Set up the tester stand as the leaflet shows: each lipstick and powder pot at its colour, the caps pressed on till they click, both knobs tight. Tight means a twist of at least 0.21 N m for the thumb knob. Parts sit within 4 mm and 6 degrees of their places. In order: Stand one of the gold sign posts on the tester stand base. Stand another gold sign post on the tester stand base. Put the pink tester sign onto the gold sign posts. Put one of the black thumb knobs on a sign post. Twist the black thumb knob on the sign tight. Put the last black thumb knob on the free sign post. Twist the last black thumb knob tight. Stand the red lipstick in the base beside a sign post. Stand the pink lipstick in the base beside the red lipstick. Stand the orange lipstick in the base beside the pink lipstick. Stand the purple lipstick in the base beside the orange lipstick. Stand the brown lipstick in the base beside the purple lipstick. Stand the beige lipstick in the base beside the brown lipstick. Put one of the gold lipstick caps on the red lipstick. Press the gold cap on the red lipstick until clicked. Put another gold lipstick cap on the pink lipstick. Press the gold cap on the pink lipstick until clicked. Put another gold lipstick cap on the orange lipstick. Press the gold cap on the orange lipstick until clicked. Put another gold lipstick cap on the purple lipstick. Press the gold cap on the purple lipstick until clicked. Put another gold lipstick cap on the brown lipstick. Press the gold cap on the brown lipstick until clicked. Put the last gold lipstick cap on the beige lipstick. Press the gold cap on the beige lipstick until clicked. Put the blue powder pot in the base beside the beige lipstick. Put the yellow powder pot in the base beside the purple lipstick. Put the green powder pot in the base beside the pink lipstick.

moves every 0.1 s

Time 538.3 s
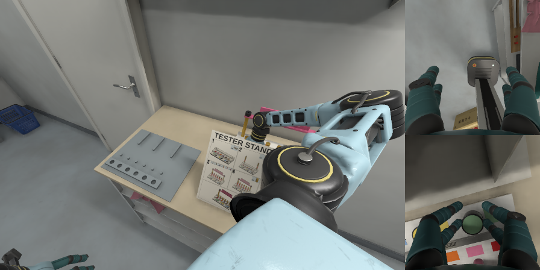C545 R553656360484597480422501563032t519476631i519524631m481527632r481473632e591556318 L414639253500600500563500577112t519566631i519434631m481434631r481566631e400588178 E450545

R500506499m500477493r500523493
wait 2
Rm500476492r500524492
hold
Rr500525492
Rt500488500i500512500m500487495r500513495
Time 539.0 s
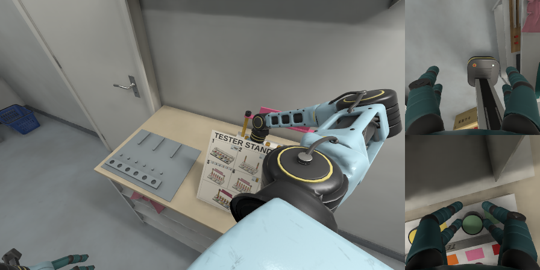C545 R553658361484597480422501563032t519476631i519524631m481526631r481473632e590556319 L414639253500600500563500577112t519566631i519434631m481434631r481566631e400588178 E450545

Rm500489495r500512495
Rm500491496r500510496
Rm500492497r500508497
Rm500493498r500507498
Rm500495498r500505498
